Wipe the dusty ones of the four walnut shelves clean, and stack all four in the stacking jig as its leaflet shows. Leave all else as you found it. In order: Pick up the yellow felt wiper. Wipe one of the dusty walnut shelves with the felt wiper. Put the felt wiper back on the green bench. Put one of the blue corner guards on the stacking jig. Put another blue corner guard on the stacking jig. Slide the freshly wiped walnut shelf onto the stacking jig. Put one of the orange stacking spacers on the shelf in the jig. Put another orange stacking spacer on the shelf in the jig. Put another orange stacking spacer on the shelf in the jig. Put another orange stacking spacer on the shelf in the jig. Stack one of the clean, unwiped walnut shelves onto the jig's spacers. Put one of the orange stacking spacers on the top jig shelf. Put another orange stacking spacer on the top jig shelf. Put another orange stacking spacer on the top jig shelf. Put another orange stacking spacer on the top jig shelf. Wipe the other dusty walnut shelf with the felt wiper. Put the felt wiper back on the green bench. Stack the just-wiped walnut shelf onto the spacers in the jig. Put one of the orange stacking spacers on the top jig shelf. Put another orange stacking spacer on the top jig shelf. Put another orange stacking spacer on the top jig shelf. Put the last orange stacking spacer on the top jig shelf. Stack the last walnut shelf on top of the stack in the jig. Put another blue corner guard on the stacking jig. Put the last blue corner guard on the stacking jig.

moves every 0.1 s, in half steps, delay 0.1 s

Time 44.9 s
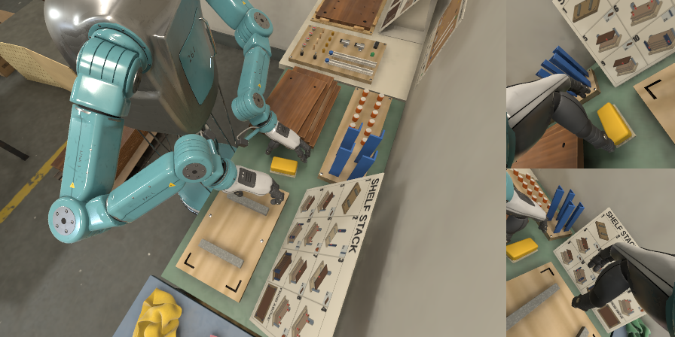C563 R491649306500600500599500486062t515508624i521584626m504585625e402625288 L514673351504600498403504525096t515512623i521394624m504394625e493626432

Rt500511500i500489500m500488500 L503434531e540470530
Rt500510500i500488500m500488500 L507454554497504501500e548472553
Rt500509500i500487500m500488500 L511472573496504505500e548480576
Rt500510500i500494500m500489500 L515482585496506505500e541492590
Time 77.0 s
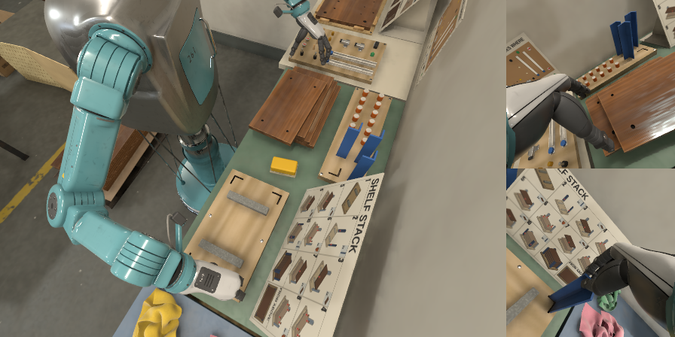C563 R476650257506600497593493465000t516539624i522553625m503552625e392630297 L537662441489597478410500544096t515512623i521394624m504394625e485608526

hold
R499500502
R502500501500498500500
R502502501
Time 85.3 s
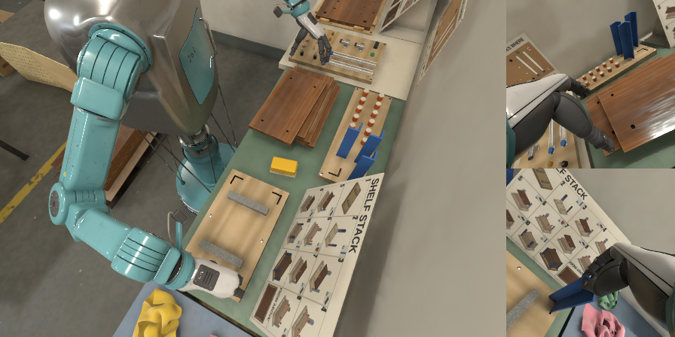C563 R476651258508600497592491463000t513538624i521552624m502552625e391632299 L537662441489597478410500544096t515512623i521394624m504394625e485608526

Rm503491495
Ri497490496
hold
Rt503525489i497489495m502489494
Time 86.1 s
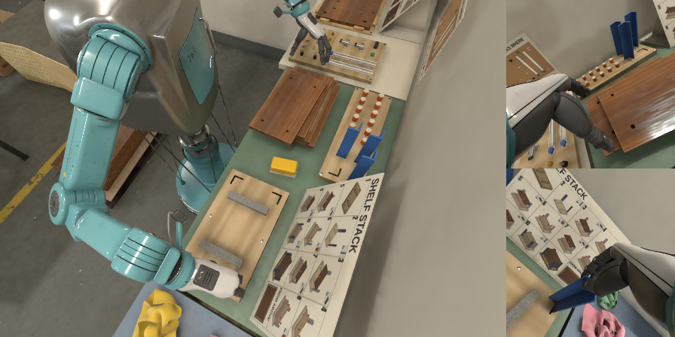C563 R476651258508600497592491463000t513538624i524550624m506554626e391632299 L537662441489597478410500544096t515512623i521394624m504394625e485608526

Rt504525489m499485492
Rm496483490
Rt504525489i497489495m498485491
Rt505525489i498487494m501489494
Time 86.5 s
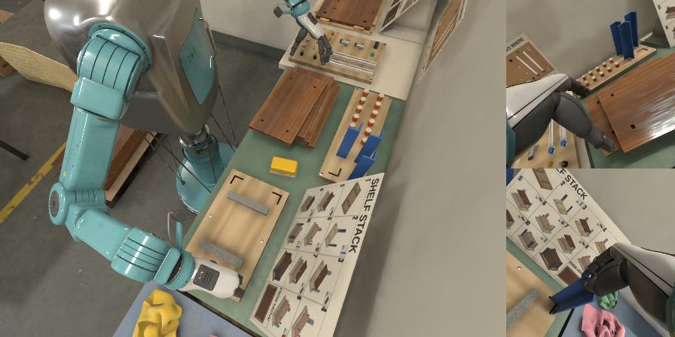C563 R476651258508600497592491463000t513538624i522552625m504552625e391632299 L537662441489597478410500544096t515512623i521394624m504394625e485608526

R497500501
hold
R498502499i497488494m500488493
hold
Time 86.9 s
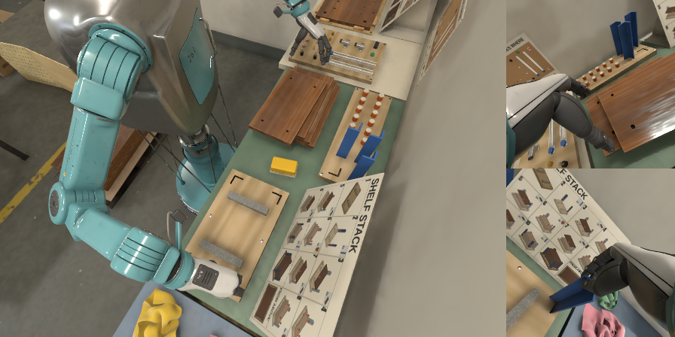C563 R476651258508600497592491463000t514538624i523552625m505553625e391632299 L537662441489597478410500544096t515512623i521394624m504394625e485608526

hold
R498500499t506526489i498486494m501489494
R498502499
Rm502491495
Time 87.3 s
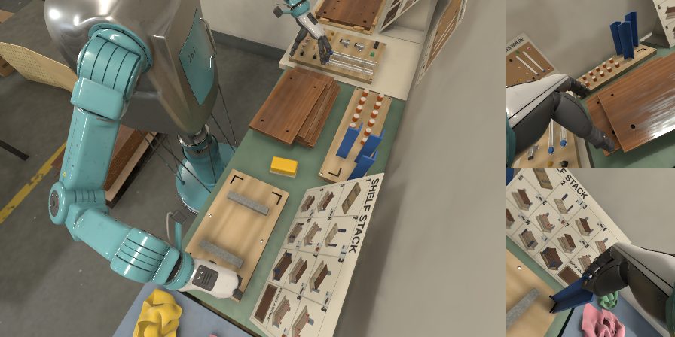C563 R475651258508600497592491463000t514538624i521553625m502552625e391632299 L537662441489597478410500544096t515512623i521394624m504394625e485608526

R500504500
R500500500i499485493
hold
hold
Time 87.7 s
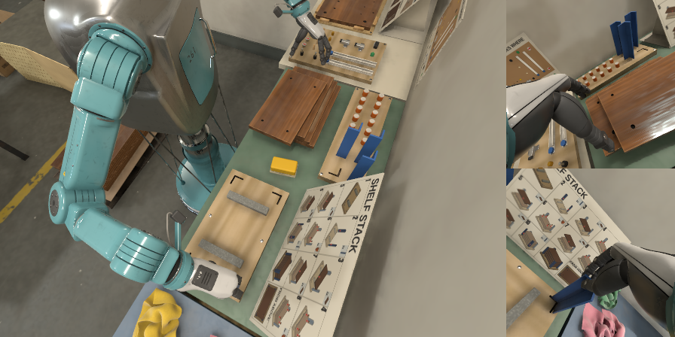C563 R475651258508600497592491463000t515538624i524552625m503552625e391632299 L537662441489597478410500544096t515512623i521394624m504394625e485608526

Ri496488494m501489494
hold
hold
Ri497485493m503491495
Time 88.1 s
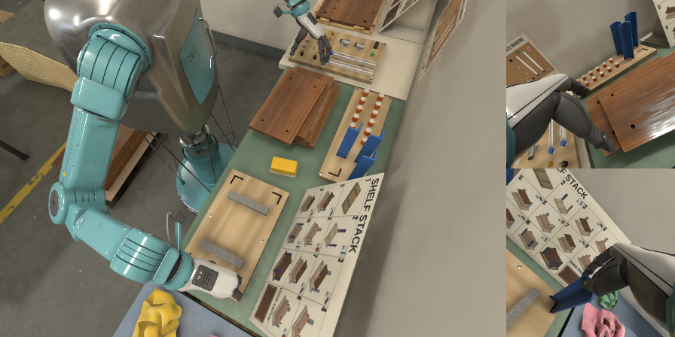C563 R475651258508600497592492463000t515539624i522553625m501552625e391632299 L537662441489597478410500544096t515512623i521394624m504394625e485608526

hold
hold
Ri500483492m502490495
hold
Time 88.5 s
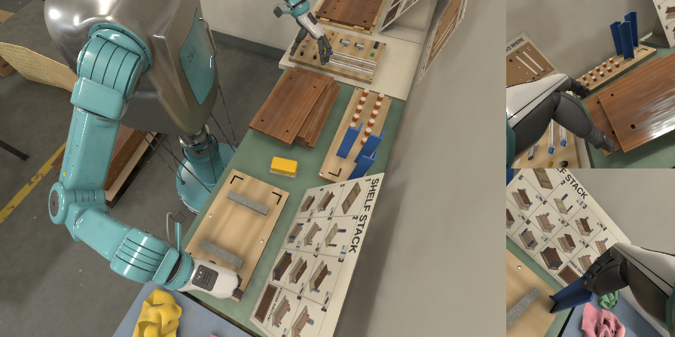C563 R475651258508600497592492463000t515539624i519554625m504552625e391632299 L537662441489597478410500544096t515512623i521394624m504394625e485608526

hold
Ri502482491m500490494
hold
hold
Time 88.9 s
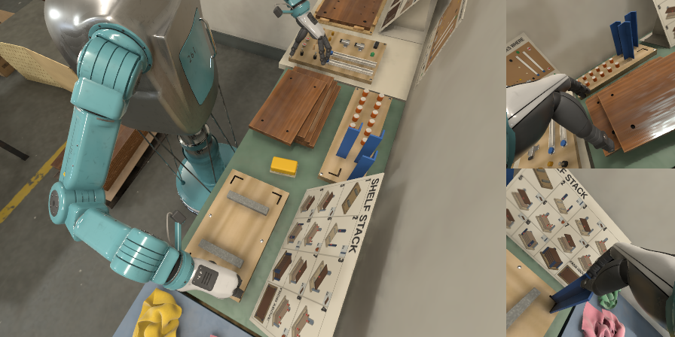C563 R475651258508600497592492463000t516539624i519553625m504551625e391632299 L537662441489597478410500544096t515512623i521394624m504394625e485608526

Rt503525488i500483492m502492495
hold
R500498500t502525488i498485493
R500496500i495491496m500488493
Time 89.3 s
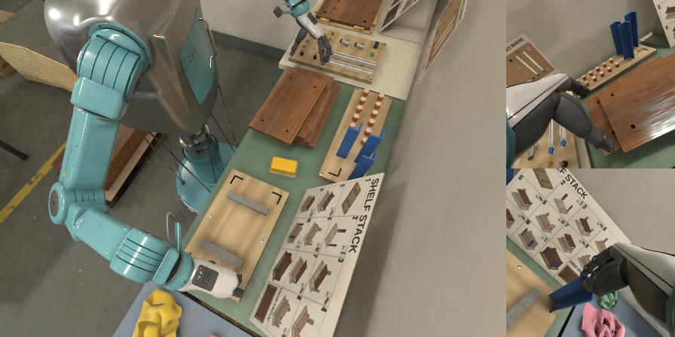C563 R475651258508600497592492463000t516538624i526551624m505553625e391632299 L537662441489597478410500544096t515512623i521394624m504394625e485608526

hold
R502498501502498501500i496488495m500488494
Ri497486494m501490495
R503500499502498501500i498484493
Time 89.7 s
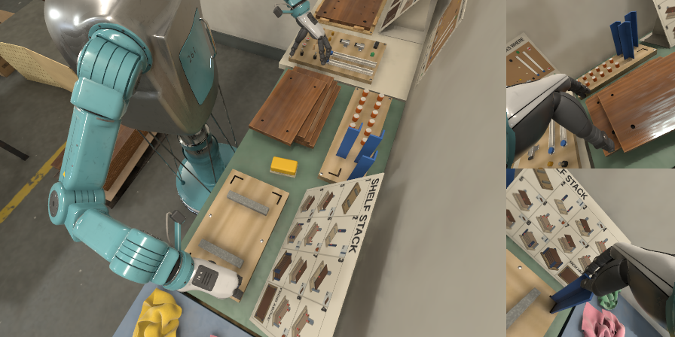C563 R476651258507600497593492463000t516539624i521554625m503551625e391631298 L537662441489597478410500544096t515512623i521394624m504394625e485608526

R503500499503498499500
R502500501503498499500
Ri496487494
hold
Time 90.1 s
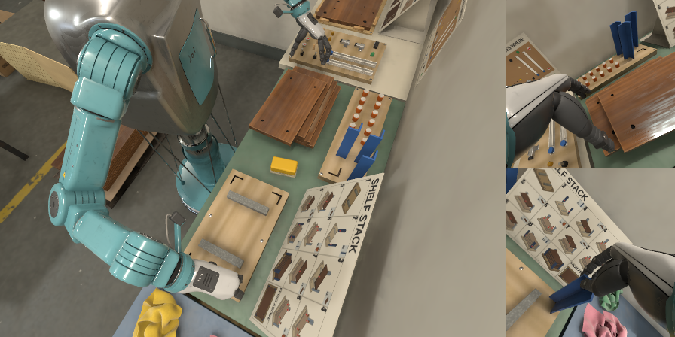C563 R476651258508600499593492464000t516538624i525552625m502552625e391631298 L537662441489597478410500544096t515512623i521394624m504394625e485608526

hold
hold
hold
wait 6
Ri496486493
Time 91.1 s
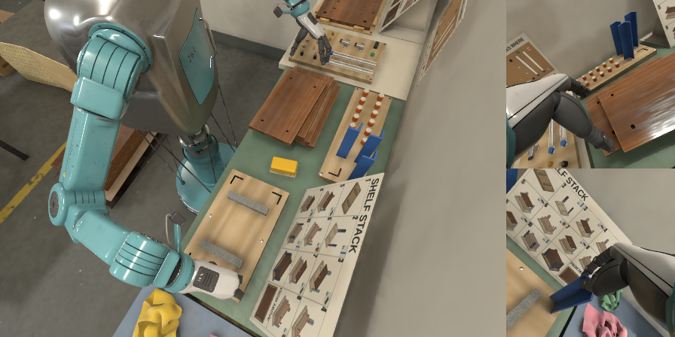C563 R476651258508600499593492464000t516538624i524552625m502552625e391631298 L537662441489597478410500544096t515512623i521394624m504394625e485608526

hold
hold
Rt502526489i499484492
hold
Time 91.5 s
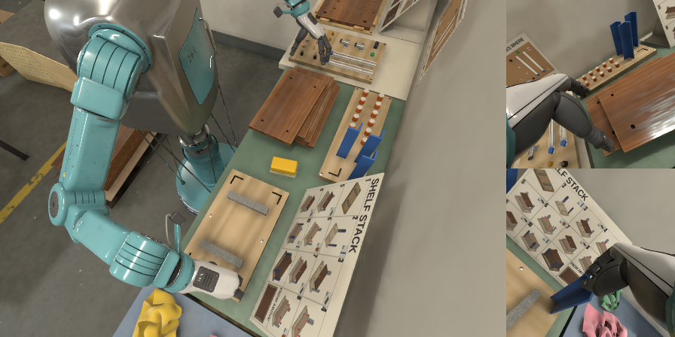C563 R476651258508600499593492464000t516539624i519553625m502551624e391631298 L537662441489597478410500544096t515512623i521394624m504394625e485608526

hold
Rt502525489i502481492
hold
hold
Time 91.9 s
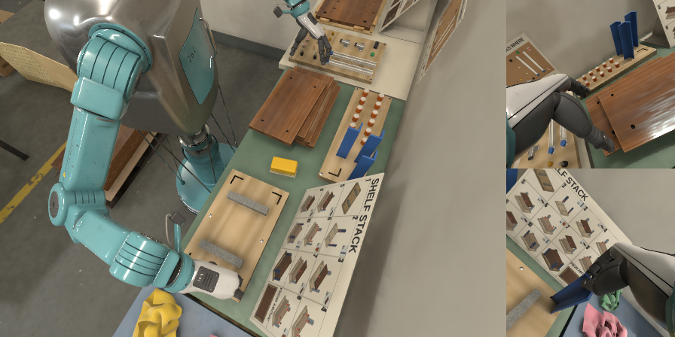C563 R476651258508600499593492464000t516538624i523552625m502551625e391631298 L537662441489597478410500544096t515512623i521394624m504394625e485608526

Rt500526488i497485493
Ri496487494
hold
hold
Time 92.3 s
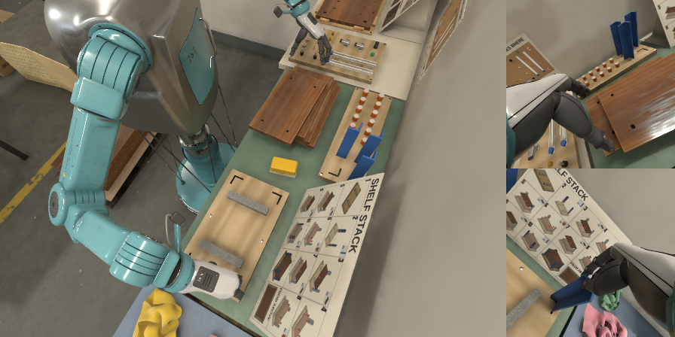C563 R476651258508600499593492464000t515538624i522552625m502552625e391631298 L537662441489597478410500544096t515512623i521394624m504394625e485608526

hold
Ri498485493
hold
hold
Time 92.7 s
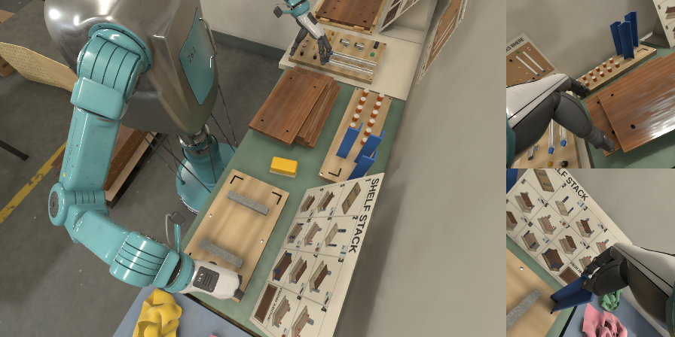C563 R476651258508600499593492464000t515537624i526550625m502552625e391631298 L537662441489597478410500544096t515512623i521394624m504394625e485608526

Ri494489494m503489494
hold
hold
Rt502527488i496487494m499489494
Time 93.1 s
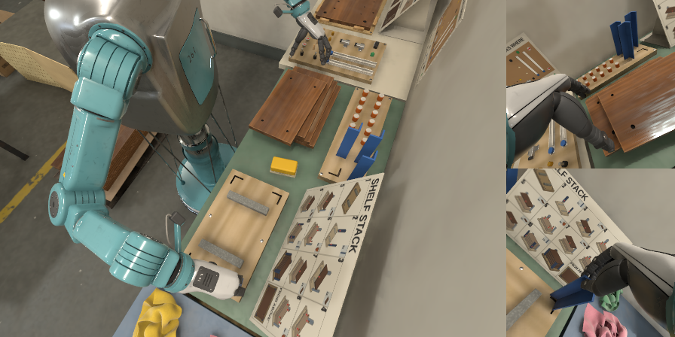C563 R476651258508600499593492464000t514538624i523551624m507552625e391631298 L537662441489597478410500544096t515512623i521394624m504394625e485608526

hold
hold
Rt504526488i499485493
hold
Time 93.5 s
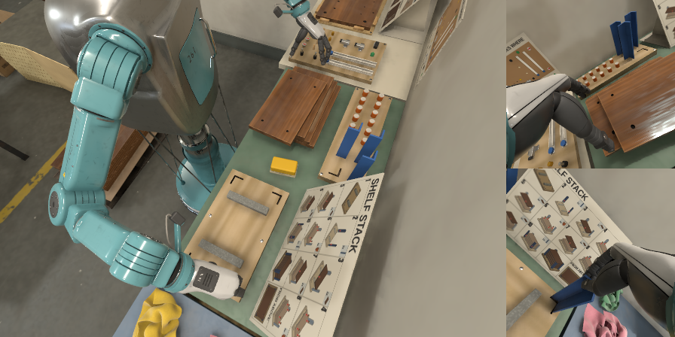C563 R476651258508600499593492464000t514538624i519553625m505552625e391631298 L537662441489597478410500544096t515512623i521394624m504394625e485608526

hold
hold
hold
Ri503484492
hold
